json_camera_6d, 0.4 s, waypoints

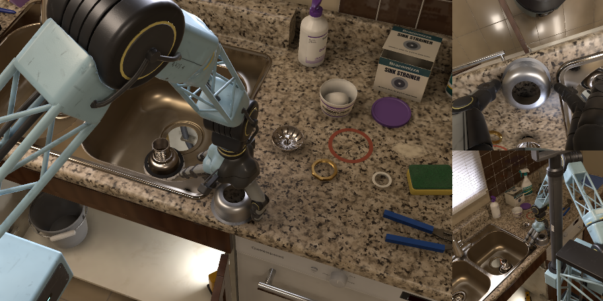R 17 104 1294, 3 61 79, -75 -51 42, 108, tips 0 -66 176, 30 124 157, 0 65 178, -30 125 157. Camera 2028, -4 -61 -79
{"arm": {"position": [0.017, 0.104, 1.294], "rotation": [-0.659, 0.606, -0.445, -0.751, -0.508, 0.421], "gripper": 0.108, "thumb": [0.000, -0.066, 0.176], "index": [0.030, 0.124, 0.157], "middle": [0.000, 0.065, 0.178], "ring": [-0.030, 0.125, 0.157]}}

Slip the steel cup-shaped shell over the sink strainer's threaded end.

{"arm": {"position": [0.015, 0.104, 1.295], "rotation": [-0.659, 0.606, -0.446, -0.751, -0.508, 0.421], "gripper": 0.087, "thumb": [0.000, -0.056, 0.176], "index": [0.030, 0.124, 0.158], "middle": [0.000, 0.052, 0.178], "ring": [-0.030, 0.124, 0.157]}}
